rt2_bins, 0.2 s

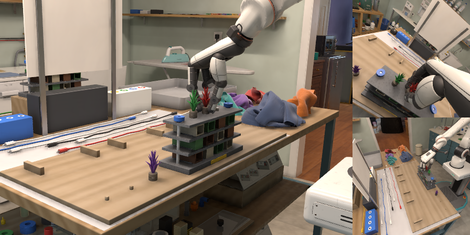R 521 55 1015, 1 0 -100, 100 2 1, 12, tips 21 48 177, 34 79 179, 9 82 178, -14 61 79, -31 59 72. Base. Camera -74 975 1233, 59 -78 -23, -79 -61 3

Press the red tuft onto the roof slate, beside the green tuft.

0 128 128 124 128 128 128 255 128 128 128 128 128 128 128 128 128 128 128 128 128 128 128 128 128 128
